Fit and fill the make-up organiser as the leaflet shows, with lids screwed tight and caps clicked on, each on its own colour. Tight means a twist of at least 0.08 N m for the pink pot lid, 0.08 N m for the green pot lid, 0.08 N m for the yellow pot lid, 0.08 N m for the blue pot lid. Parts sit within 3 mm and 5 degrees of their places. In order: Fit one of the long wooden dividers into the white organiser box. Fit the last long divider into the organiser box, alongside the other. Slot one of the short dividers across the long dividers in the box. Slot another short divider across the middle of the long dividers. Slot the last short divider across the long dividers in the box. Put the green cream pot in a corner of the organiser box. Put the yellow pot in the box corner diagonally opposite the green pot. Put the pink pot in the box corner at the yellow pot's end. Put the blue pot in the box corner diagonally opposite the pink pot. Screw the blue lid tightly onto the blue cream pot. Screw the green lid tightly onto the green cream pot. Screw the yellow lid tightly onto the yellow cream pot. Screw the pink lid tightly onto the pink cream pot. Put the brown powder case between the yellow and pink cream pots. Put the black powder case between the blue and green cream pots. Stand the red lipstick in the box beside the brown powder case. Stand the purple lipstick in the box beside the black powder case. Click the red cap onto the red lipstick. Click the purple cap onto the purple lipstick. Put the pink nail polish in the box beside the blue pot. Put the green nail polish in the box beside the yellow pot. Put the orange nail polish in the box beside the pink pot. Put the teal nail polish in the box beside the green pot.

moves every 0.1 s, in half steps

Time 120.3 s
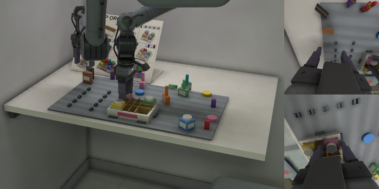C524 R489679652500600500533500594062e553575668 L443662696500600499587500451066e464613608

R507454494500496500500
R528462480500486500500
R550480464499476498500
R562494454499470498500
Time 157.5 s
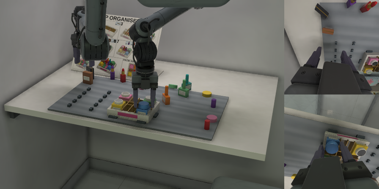C524 R508678625500600500401500487054e559578670 L443662696500600500587500451066e464613608

R500500500500446500500
R501500502500460500500
R498500501501476502500
R500500500
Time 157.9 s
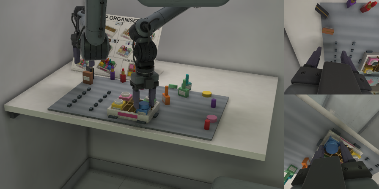C524 R508678625500600500410500457054e558577670 L443662696500600500587500451066e464613608

hold
hold
hold
R500500500500500500493
hold
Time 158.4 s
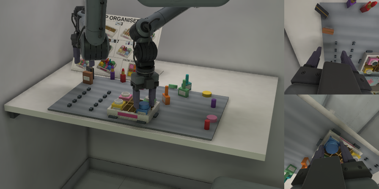C524 R508678626499600500410500456054e558577670 L443662696500600499587500451066e464613608

hold
R500500500500500500493
R500500500500500500493
R500500500500500500493
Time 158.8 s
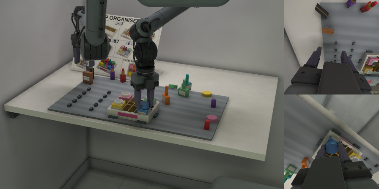C524 R508678626499600501410500456041e558577670 L443662696500600500587500451066e464613608

hold
hold
R500500500500500500493
R500500500500500500504
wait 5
R500500500500504500500
R500500500500508500500
R500502500500514500500
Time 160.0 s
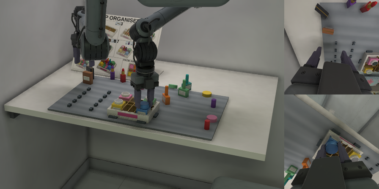C524 R508678626499600501408500460041e558577670 L443662696500600500587500451066e464613608

R499502498499520498500
R501504498500526500500
R501502498500528500500
R502502499500530500500
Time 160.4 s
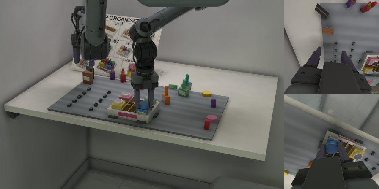C524 R508678625500600501402500478041e560579669 L443662696500600500587500451066e464613608

R502502499500532500500
R502502499500532500500
R502502499500532500500
R502502499500532500500
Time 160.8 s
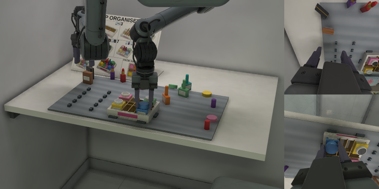C524 R508678625500600501400500500041e562582668 L443662696500600500587500451066e464613608

R502502499500532500500
R502502499500532500500
R502502499500532500500
R502502499499532498500
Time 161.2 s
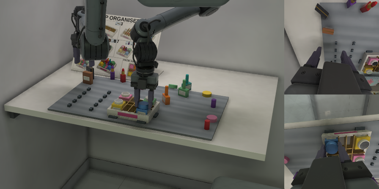C524 R508678625500600501403500524041e564585667 L443662696500600500587500451066e464613608

R502502499499530498500
R502502499500530500500
R502502499500532500500
R502502499500532500500
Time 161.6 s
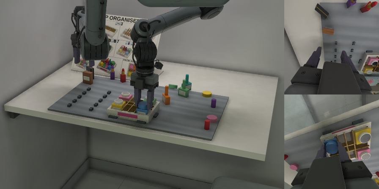C524 R508678625500600500413500548041e566587665 L443662696500600500587500451066e464613608

R502502499500532500500
R502502499500532500500
R502502499500532500500
R502502499499530498500
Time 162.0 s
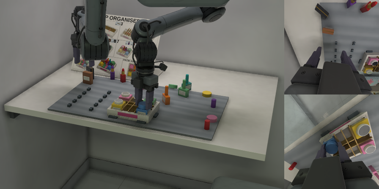C524 R507678625500600500427500568041e568589664 L443662696500600500587500451066e464613608

R502502499499530498500
R502502499500532500500
R502502499500532500500
R502502499500532500500
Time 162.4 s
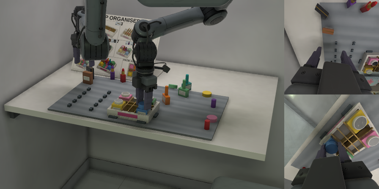C524 R507678625500600500442500582041e570592662 L443662696500600500587500451066e464613608

R502502499500532500500
R502502499500530500500
R502502499500530500500
R502502499499532498500
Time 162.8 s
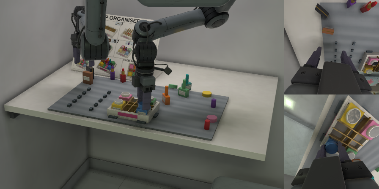C524 R507678625500600500466500594041e571594660 L443662696500600500587500451066e464613608

R502502499499532498500
R502502499500532500500
R502502499500532500500
R502502499500530500500
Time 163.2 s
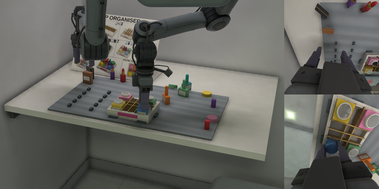C524 R507678625500600500490500599041e573596658 L443662696500600500587500451066e464613608

R502502499500530500500
R502502499500532500500
R502502499499532498500
R502502499499532498500
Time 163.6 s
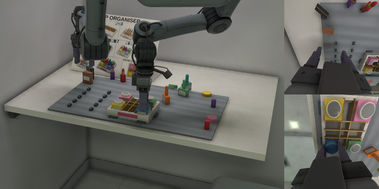C524 R507678626500600500510500599041e574598656 L443662696500600500587500451066e464613608

R502502499500532500500
R502502499500526500500
R502502499500518500500
R503502497500514500500
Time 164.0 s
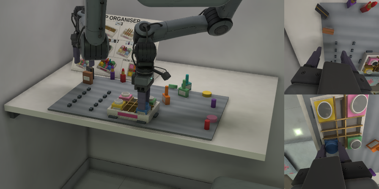C524 R507678626500600500530500595041e575599654 L443662696500600500587500451066e464613608

R503502497500512500500
R502500499500496500500
hold
hold
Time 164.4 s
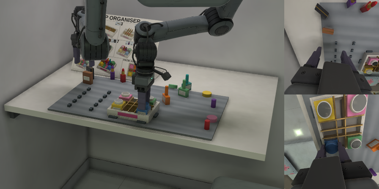C524 R507678626500600500530500595041e575599654 L443662696500600500587500451066e464613608

R500500500
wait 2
R500500500500502500500e494494508
hold
R500500500500504500500e492490510
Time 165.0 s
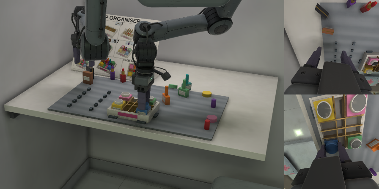C524 R507678626500600500531500595041e574599655 L443662696500600500587500451066e464613608

hold
R500500500500504500500e493488512
hold
R502500499500502500500
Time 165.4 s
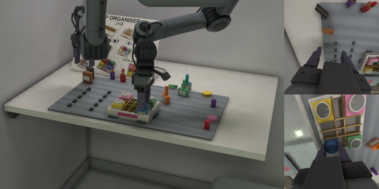C524 R507678626500600500533500594041e573596657 L443662696500600500587500451066e464613608

hold
hold
hold
hold
R500500500499504498500e493494506
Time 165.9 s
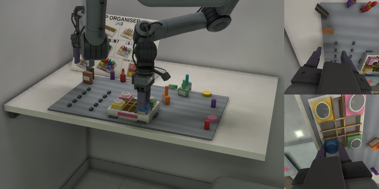C524 R507678626500600500534500594041e573597657 L443662696500600500587500451066e464613608

R500500500499506498500
R502500499500506500500e492490510
R502500499500506500500
R502500499500508500500e492490510
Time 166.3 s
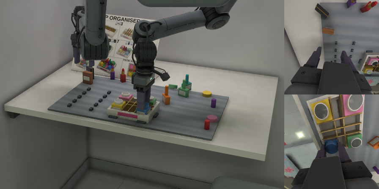C524 R507678626500600500538500592041e572595659 L443662696500600500587500451066e464613608

R502500499499508498500
Re493492506
hold
hold
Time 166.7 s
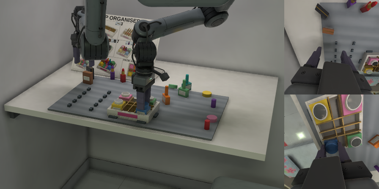C524 R507678626500600500540500592041e571593660 L443662696500600500587500451066e464613608

hold
R502500499500504500500
R502500499500506500500e496492507
R502500499500506500500e491488513
hold
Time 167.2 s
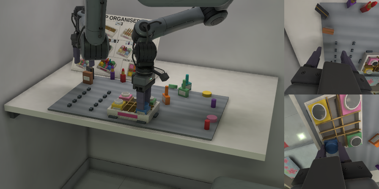C524 R507678626500600500543500590041e570592662 L443662696500600500587500451066e464613608

Re495494505
R502500499500502500500
hold
hold
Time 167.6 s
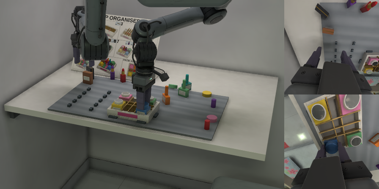C524 R507678626500600500544500590041e569591662 L443662696500600500587500451066e464613608

R502500499499496498500e493492504
R502500499499490498500
R502500501500486500500e487484514
R502500501500486500500
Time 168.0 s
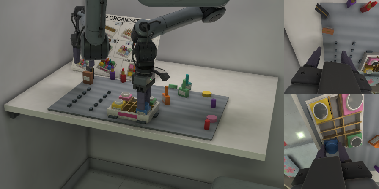C524 R507678626500600500539500592041e568589664 L443662696500600499587500451066e464613608

Re492488508
R500500500500498500500
hold
hold
R500500500500500500516
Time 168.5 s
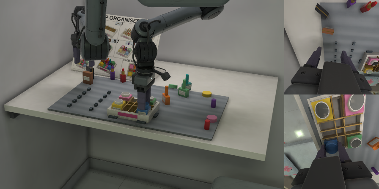C524 R507678626500600500534500594041e567587665 L443662696500600499587500451066e464613608

hold
hold
hold
hold
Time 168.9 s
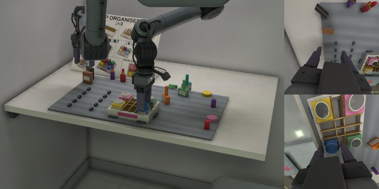C524 R507678626500600500534500594057e567587665 L443662696500600499587500451066e464613608

hold
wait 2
R500490500500498500500
R501476502500496500500e490480515
R503464510500490500500e485460529
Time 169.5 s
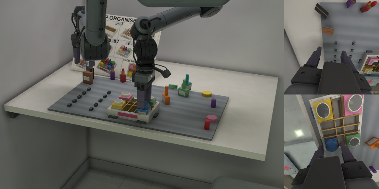C524 R508674626500600500532500595057e566585667 L443662696500600499587500451066e464613608

R507458519500480500500e486446539
R515462531500472500500e495440543
R517472541500468500500
R521482546499466498500
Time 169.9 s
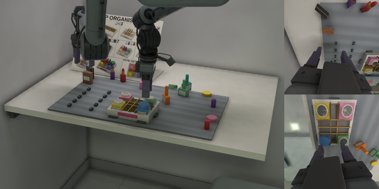C524 R511667634500600500511500599057e565574675 L443662696500600500587500451066e464613608

R519488549499464498500
R520494553500464500500
R520498553500464500500e528468526
R523500554500464500500
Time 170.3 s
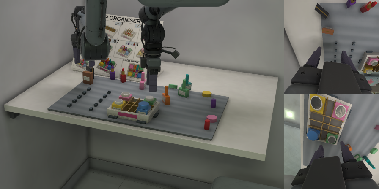C524 R515666645500600500483500599057e571567681 L443662696500600500587500451066e464613608

R521500555500464500500e536480517
R522502552500466500500
R522502552500466500500
R523502554500464500500
